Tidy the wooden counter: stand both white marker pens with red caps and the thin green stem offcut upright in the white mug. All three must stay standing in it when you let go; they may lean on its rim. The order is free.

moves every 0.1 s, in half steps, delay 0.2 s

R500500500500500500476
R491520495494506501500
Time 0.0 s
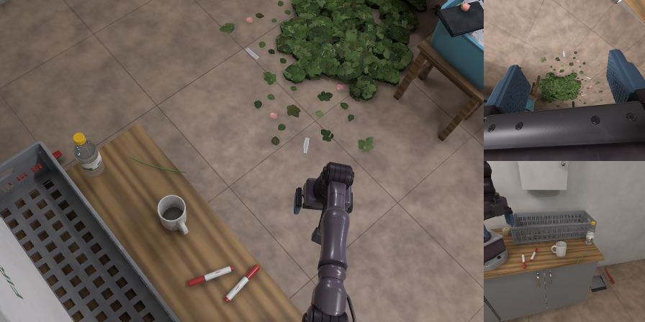C565 R560777348500600500400500507094e548714276

R480550486483514502500
R468576479476520504500
R461590478473522504476
R459596477475522505500
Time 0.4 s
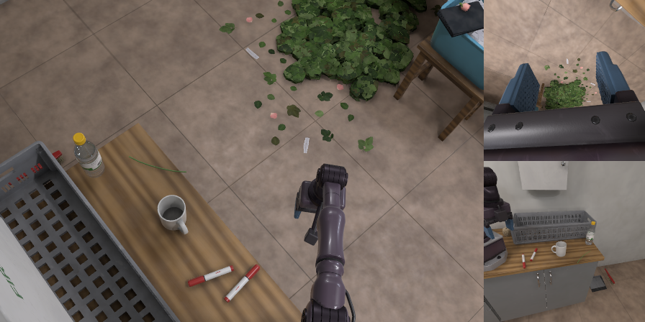C565 R556786345498599490401500516070e548715281

R461598475474522507500
R460600473475522508500
R460600473475522508500
R459598474475524511500
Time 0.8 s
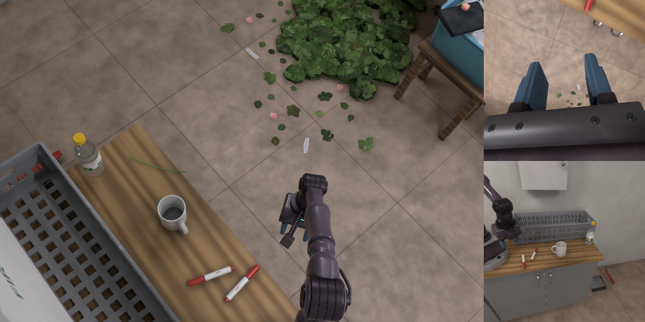C565 R546807340490595472405500532046e549718293

R458596476477524512500
R458594476477522512500
R459592477477522512500
R459592477479522513500
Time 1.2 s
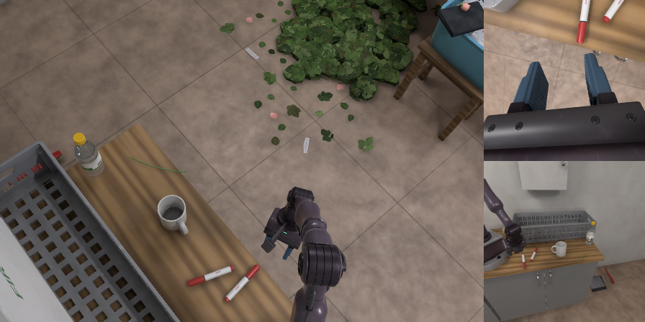C565 R537828335477587457412500548046e550727309

R459592477480524515500
R464584481480522515500
R473574488482520516500
R485550493487516513500
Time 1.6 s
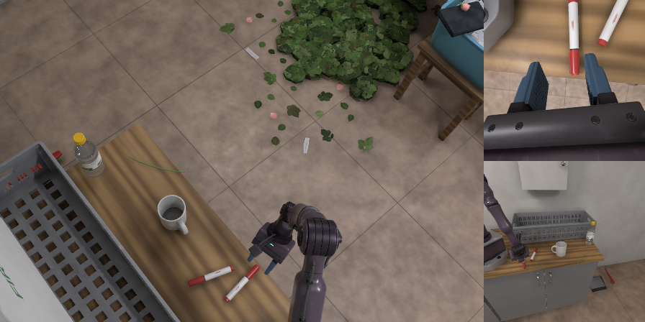C565 R528847330460576449422500562046e553741325

R494520498
R500504500
hold
hold
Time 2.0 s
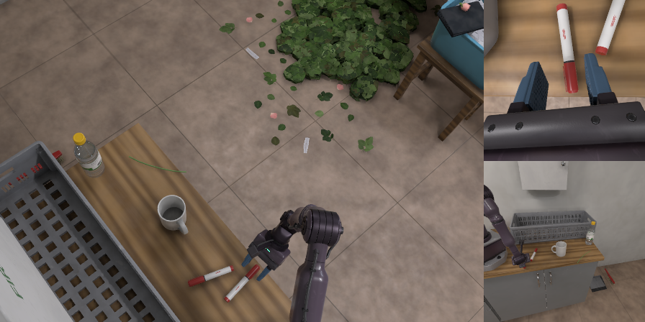C565 R526854329452571448426500568046e556748330

R502518501
R503546505
R502554504
R502542501
R500524500
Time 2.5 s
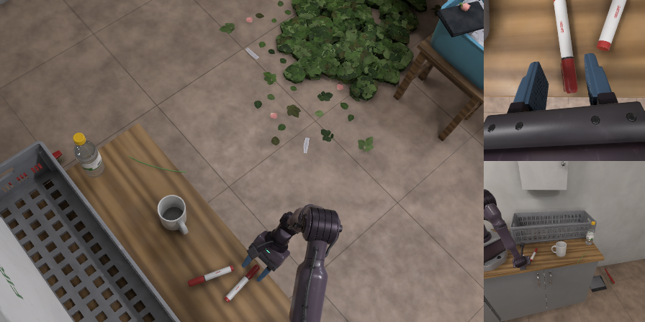C565 R526861330452571448426500567046e556755334

hold
hold
R500500500500500500460
R500500500500500500460
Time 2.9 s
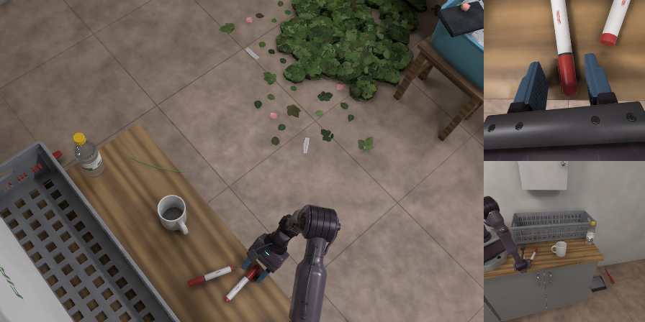C565 R526864330452571448426500567046e557758335

R500500500500500500462
hold
hold
R492484506507502495500
R479458516517504486500
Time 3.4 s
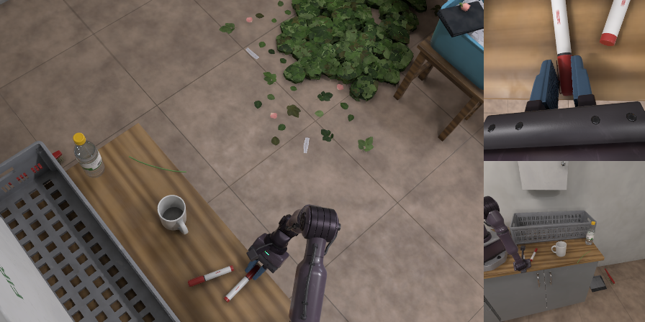C565 R526864330452571448426500567019e557758335

R460438529525506479500
R449430541528508479500
R456446534521506484500
R479474516
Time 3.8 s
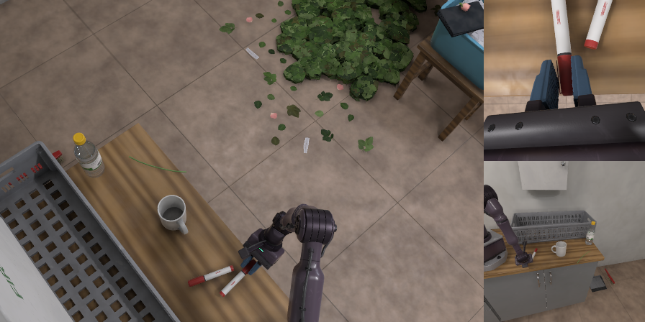C565 R520855335460582460429499570019e548742327

hold
hold
R496496502503500500500
R473472520512502492500
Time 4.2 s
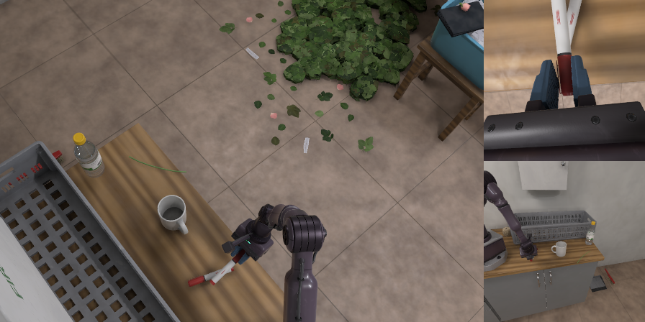C565 R516850338463587467430498571019e545739324

R451444537521506481500
R441430547526508475500
R438428547528508476500
R438430547528508476500
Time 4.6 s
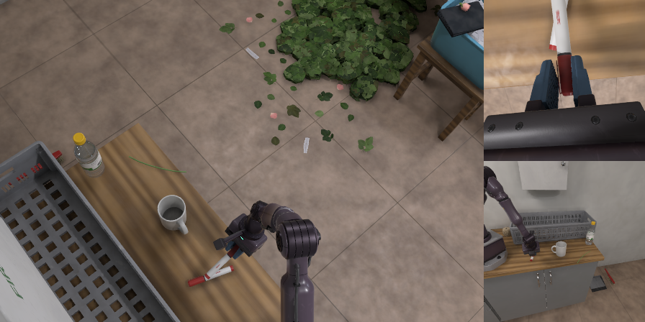C565 R509842344471593477432497573019e536732315

R439432546529510474500
R438436547530510473500
R435438550529510472500
R431442555530512470500
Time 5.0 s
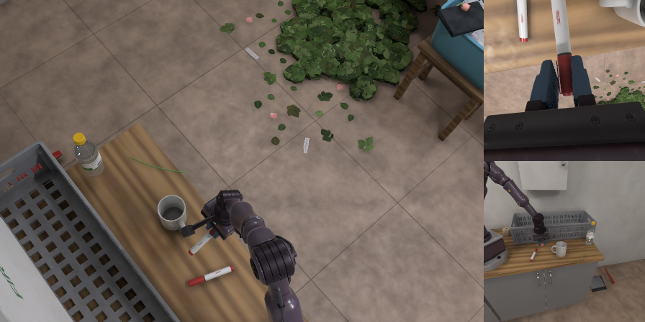C565 R496828354489599499435494576019e524727303

R431448555531512469500
R434462552530512467500e438536500
R441478547530512467500e443546515
R458498535527512470500e450546516
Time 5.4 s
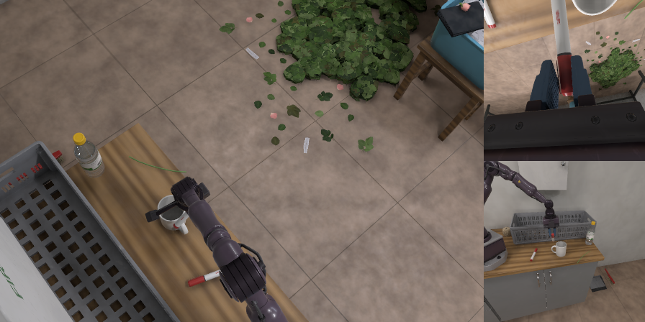C565 R482816367513597521440491579019e510732300

R477512522523510475500e461538509
R491512511514506486500
hold
hold
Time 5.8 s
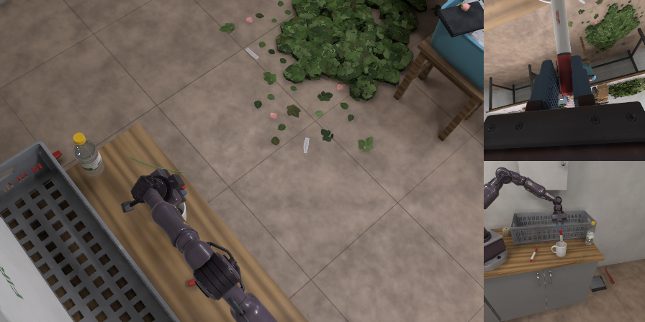C565 R475816374535587535444489582019e501740303

hold
R500534497e500510513
R497566495e498522527
R494584495e492534532
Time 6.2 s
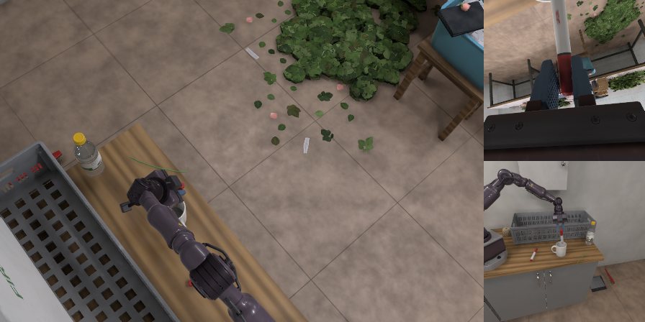C565 R474819374535586536445488582019e501741304

R491584498
R493572499
R494554501
R496536499
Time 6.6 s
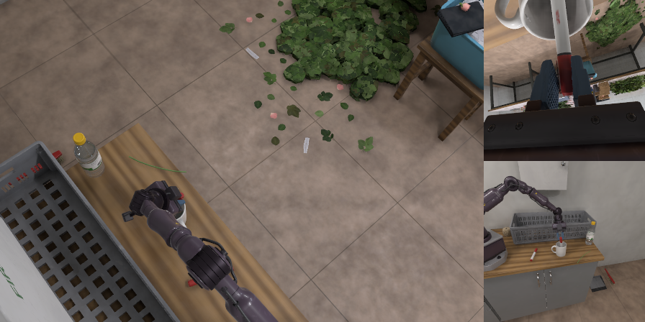C565 R473836374535586536445488583019e498749309

R497524500
hold
R500504500
hold
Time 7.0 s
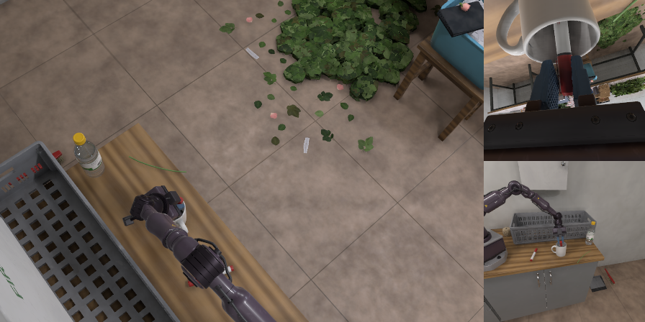C565 R472842374535586536445488582019e496752310

hold
R500498500500500500515
R500498500500500500509
hold
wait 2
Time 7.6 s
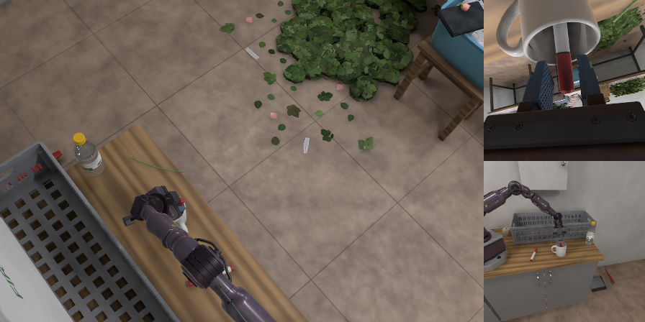C565 R472842374535586536445488582028e496752310

hold
R495468493e516480500
R491436485499500502500e528460494
R499442479490500512500
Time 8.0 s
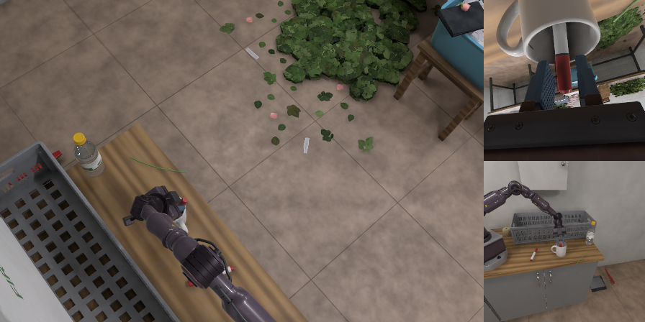C565 R472841373535586536445488582028e497751310

R511470470478502526518
R531498456471504536500
R547518443469504541500
R559534437467504543500
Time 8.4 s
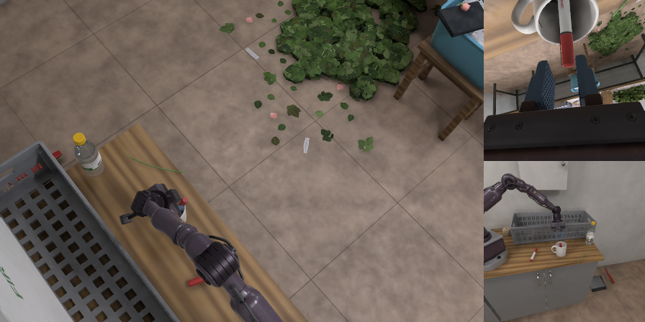C565 R473831368523594527447489584038e509739310

R563540436469504544500
R566542435469504544500
R565542437469506544500
R562540440472506544500
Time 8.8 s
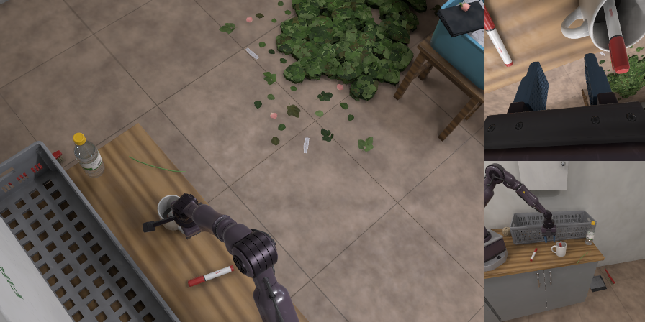C565 R485838353492600504452493587046e529733314

R560538443472506544500
R557540446472506544500
R555542449473508545500
R540542461478508542500
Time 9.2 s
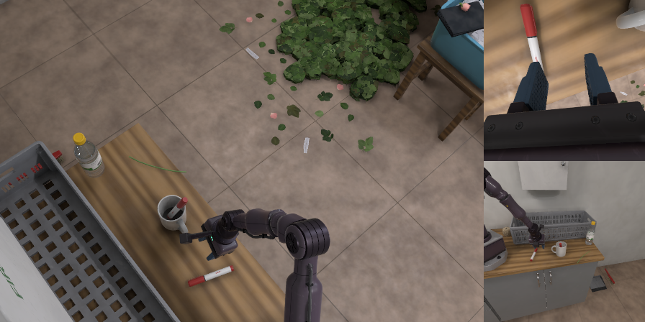C565 R498846340460590484458497591046e558741324

R523538475482506534500
R510524488488504521500
hold
R502502501
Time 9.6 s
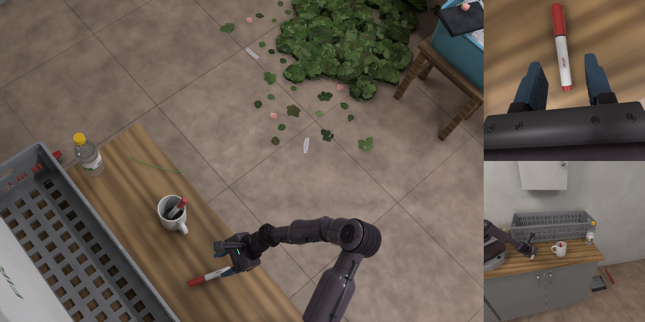C565 R504853333435572475463500593046e581759327

hold
hold
hold
R500530500
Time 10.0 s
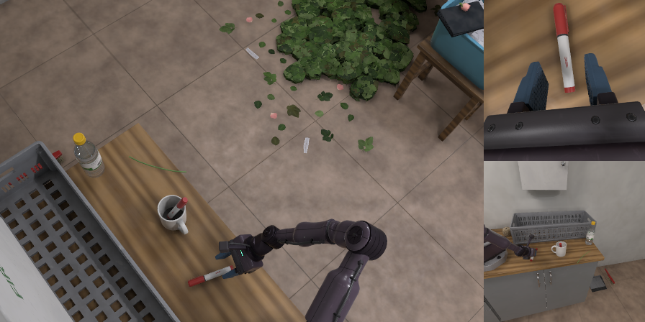C565 R505854333434571474463500593046e581759327

R498556499
R498552499
R500534500
R503518500
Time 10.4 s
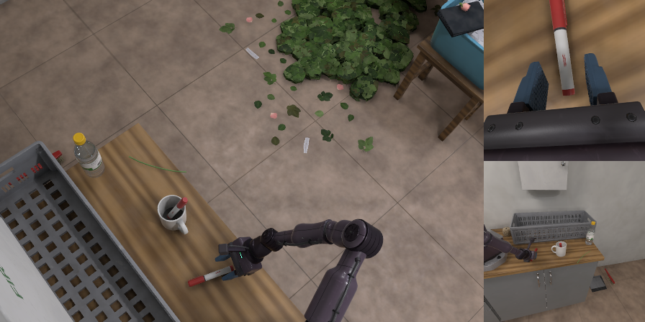C565 R504862332434571474463500593046e581767331

hold
hold
hold
R499498502500500500460
R499498502500500500460
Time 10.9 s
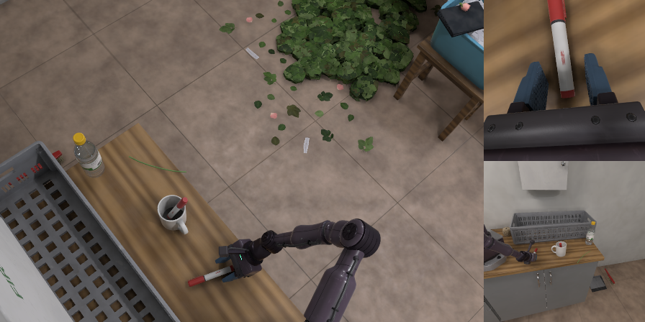C565 R505864332434571474463500593046e581769331

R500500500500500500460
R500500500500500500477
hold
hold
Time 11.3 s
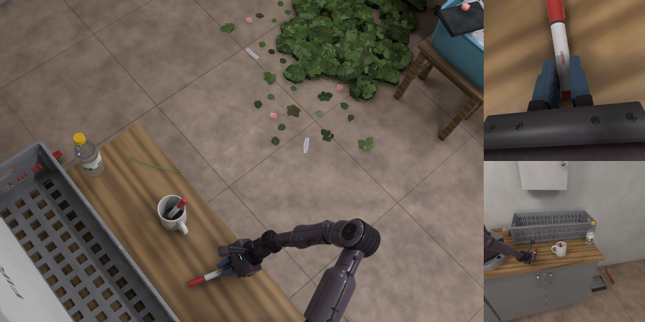C565 R505864333434571474463500593016e581769331

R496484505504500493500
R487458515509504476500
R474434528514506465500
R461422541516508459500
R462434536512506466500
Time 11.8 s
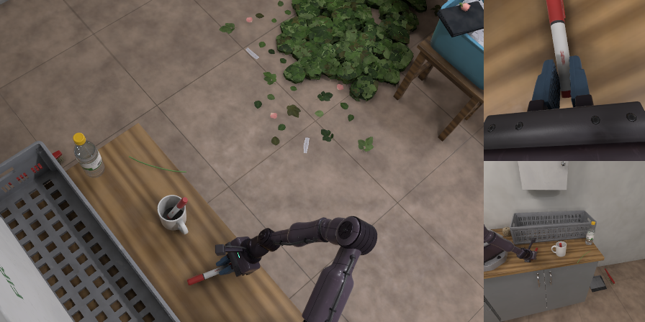C565 R503859335443579479465500594017e569753330

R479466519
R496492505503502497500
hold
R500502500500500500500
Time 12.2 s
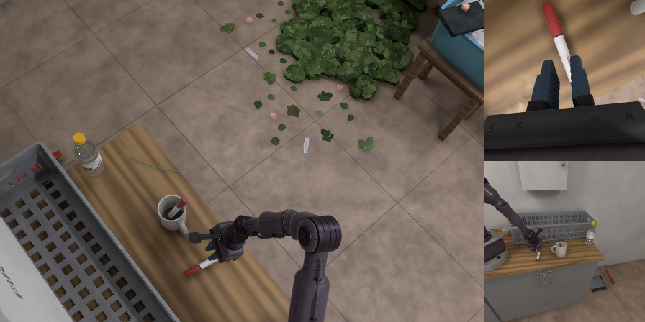C565 R497848341458590486468500595017e553740324

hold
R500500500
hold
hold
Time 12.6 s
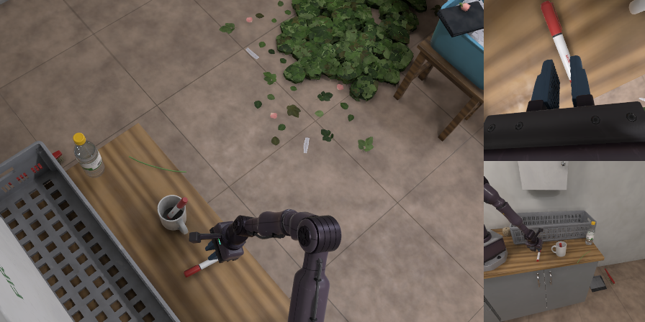C565 R497848341458590487469499595008e553740324

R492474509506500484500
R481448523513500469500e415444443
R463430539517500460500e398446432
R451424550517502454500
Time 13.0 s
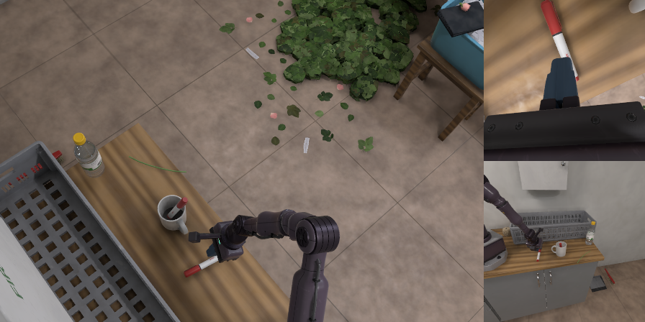C565 R496845342465593489468499595000e544733318

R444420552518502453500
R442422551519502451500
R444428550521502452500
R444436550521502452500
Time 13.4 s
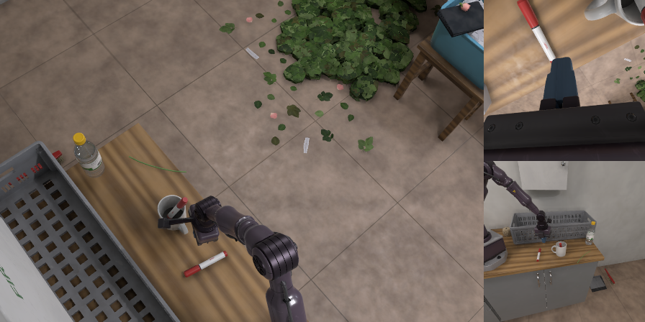C565 R487829353498600502469498595000e523729307

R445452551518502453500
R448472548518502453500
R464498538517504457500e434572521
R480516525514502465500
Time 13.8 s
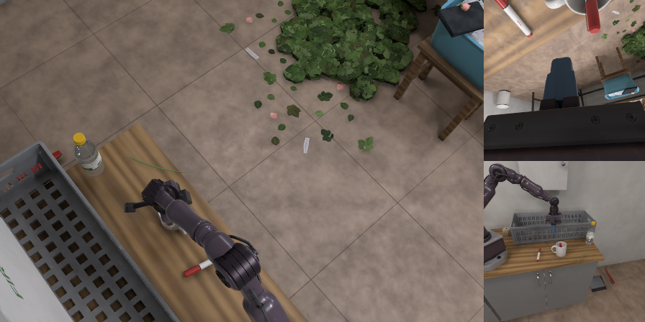C565 R475817365533593516469495595000e506740307

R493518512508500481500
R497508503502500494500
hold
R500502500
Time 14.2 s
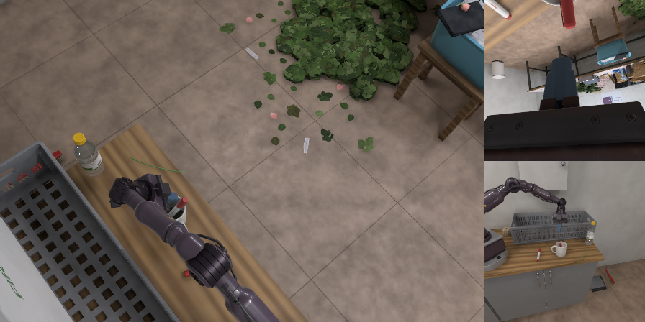C565 R472818369552582523469493595000e499749310

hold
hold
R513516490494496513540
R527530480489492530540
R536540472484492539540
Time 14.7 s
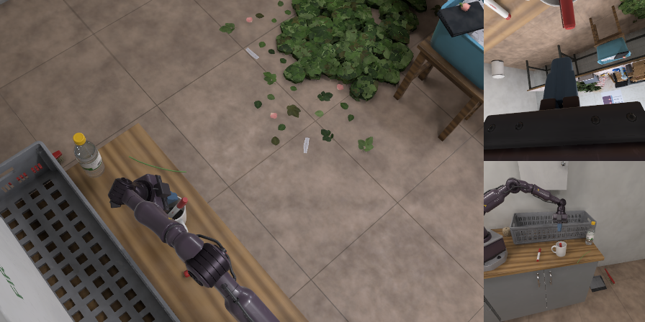C565 R472819369551583522469494595000e500747310

R541546466482492544520
R542548465480490546500
R542548465479490545500
R541548466479490545500
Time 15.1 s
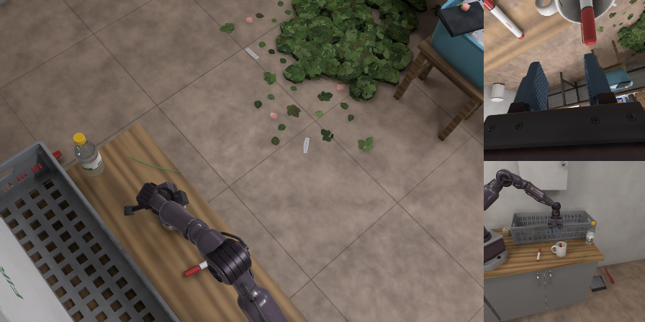C565 R479828362523596514465495593046e515736310

R542548467479492545500
R542546467477492543500
R541544466476492542500
R541542466476492542500
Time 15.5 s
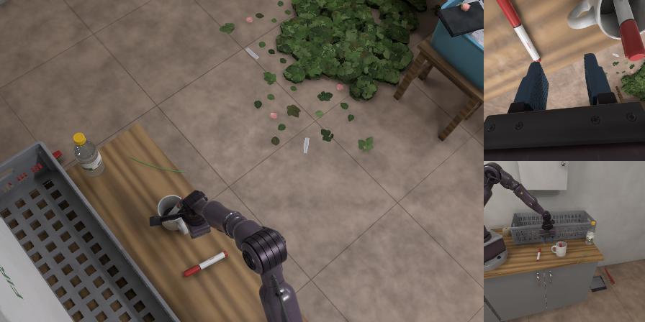C565 R488838354489599499460497591046e532734317

R544540466474492544500e627556553
R542540467476492545500e634574548
R538542469476492542500e624588538
R528542476478492536500
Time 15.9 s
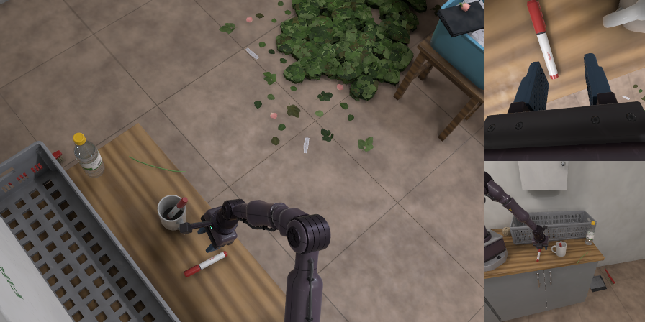C565 R496846346459589480455499589046e558745328

R517536486483494530500
R508522494490498518500
hold
hold
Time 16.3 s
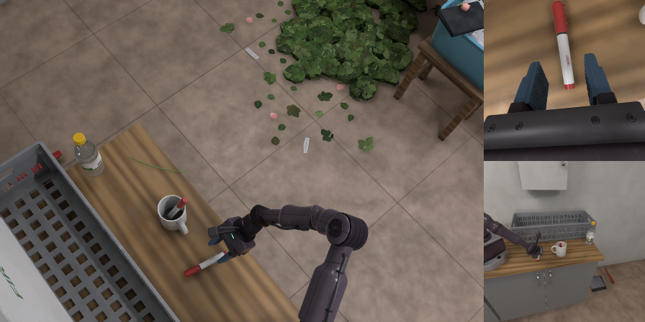C565 R501853342439572466451499587046e574762332

hold
R500528500
R500554497498498499500
R498552496
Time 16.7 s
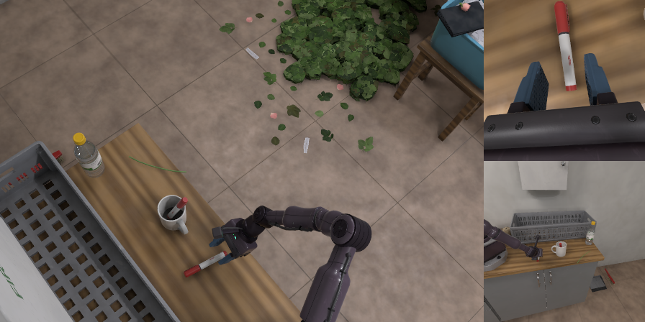C565 R501854342438571466451499587046e574763333

R498534499500500500500
R502518501
hold
R500500500
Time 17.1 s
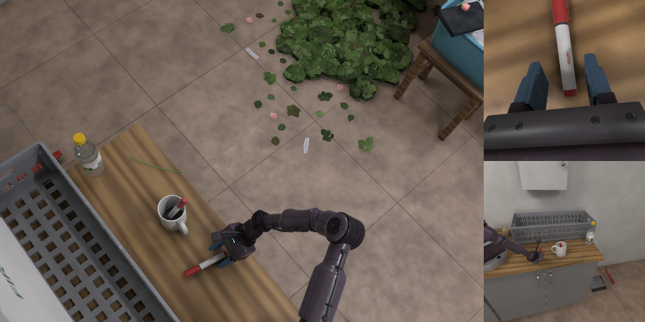C565 R501864341439571465450500587046e573770335

hold
R500500500500500500460
R500500500500500500460
R500500500500500500460
R500500500500500500476
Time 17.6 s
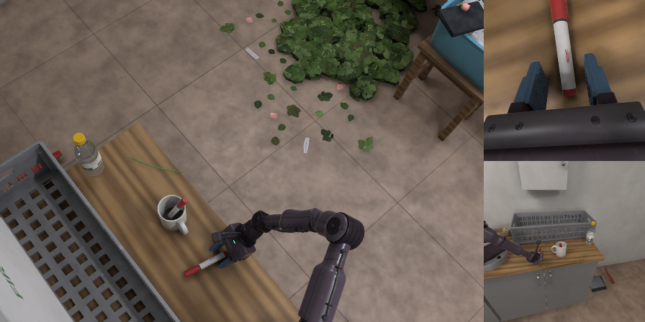C565 R501864341439571465450500587024e573770335

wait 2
R497494500501500498500
R492472506507504485500
R482444516514510473500
R468424526519512461500
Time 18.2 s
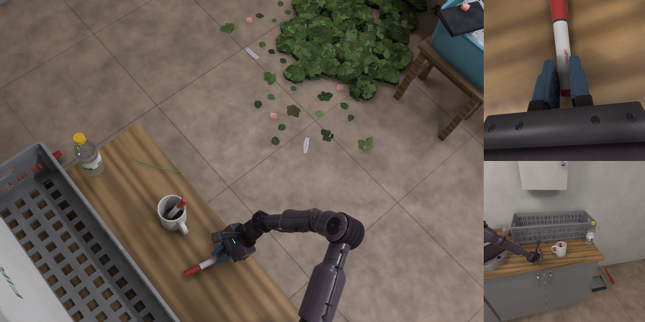C565 R500863342440572466451500587016e571766335

R460420529517510460500
R469446521513506475500
R488480508
hold
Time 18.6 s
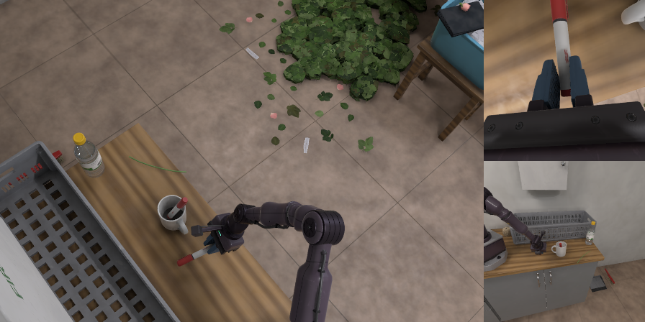C565 R494848347460589480458501591016e551743327

hold
hold
R480462515507504479500
R460422529515510460500
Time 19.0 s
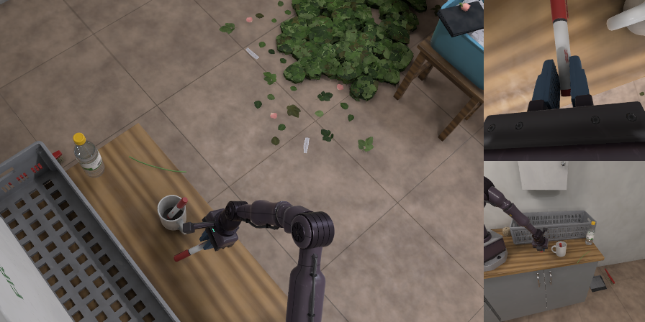C565 R493848348461590481458500591016e550743327

R449404533519512451500e392440424
R451408532518512453500
R454416534518512453500
R455424536517512451500
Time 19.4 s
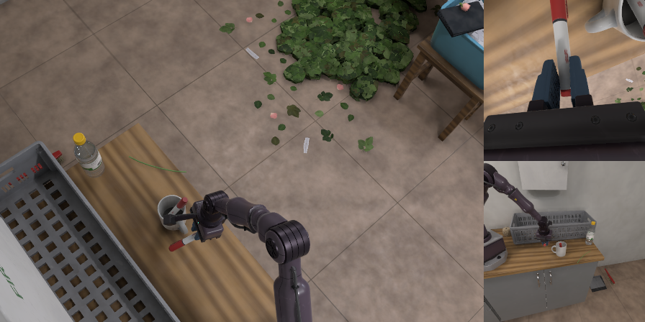C565 R486833354487599493465502594016e529732314

R458436535515510450500
R460446537515510450500
R464466535515510450500
R469484531514510452500
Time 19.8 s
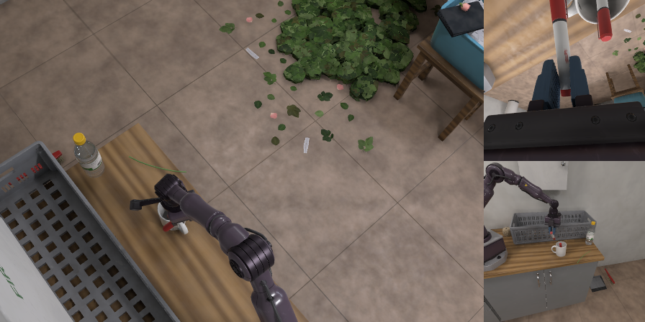C565 R477818362523597504473502596016e513737310

R479502522513510456500
R490514512511508465500
R496514507504504480500
R499508502501502493500
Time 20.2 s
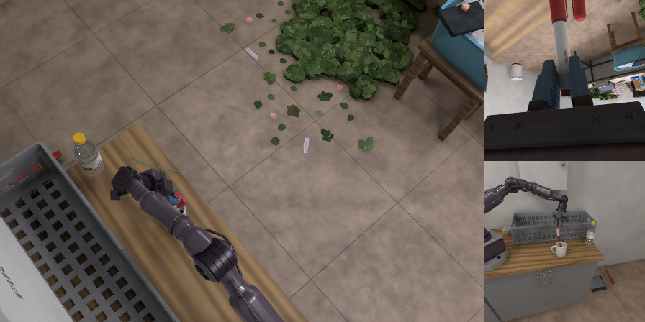C565 R472815368555583510482500598016e498753313

R500502500
hold
R500506500
R500534500
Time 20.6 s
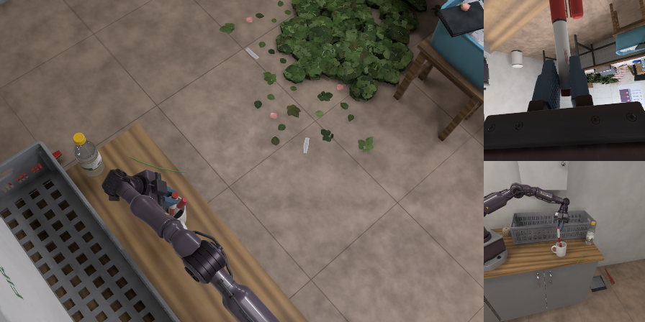C565 R472816368560580510483500599016e497755313

R500566500
R498584499
R498584499
R498570499
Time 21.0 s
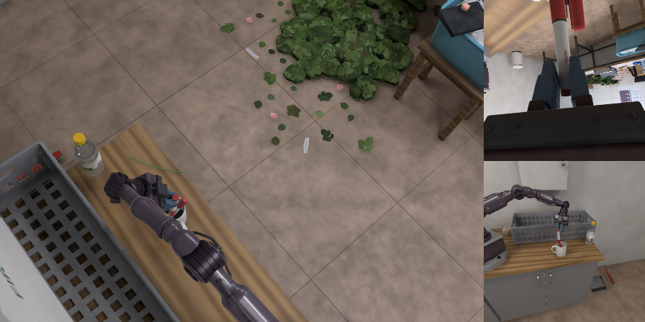C565 R472825368560580510483500599016e495760314

R496556499
R496538499
R498524499
hold
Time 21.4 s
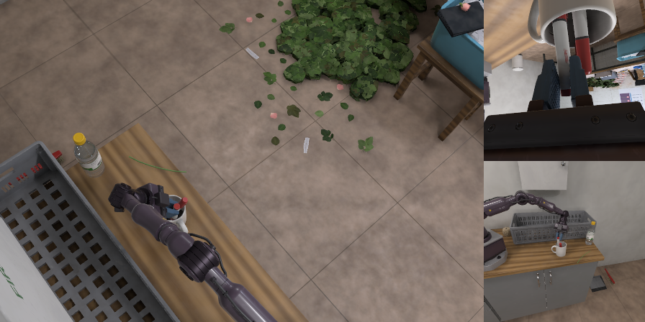C565 R472840368560579510483500599016e493767316

R500504500
hold
hold
R500498500500500500515
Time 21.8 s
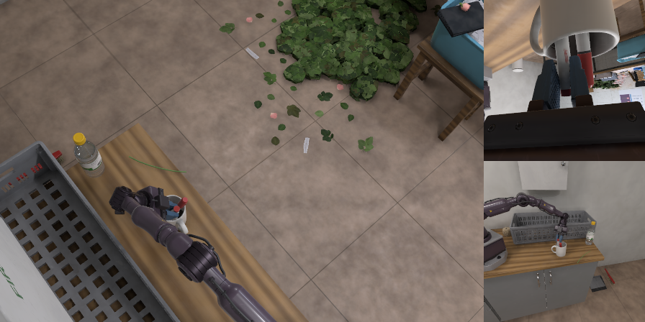C565 R471842368560580510483500599015e493768316

R500498500500500500513
hold
hold
hold
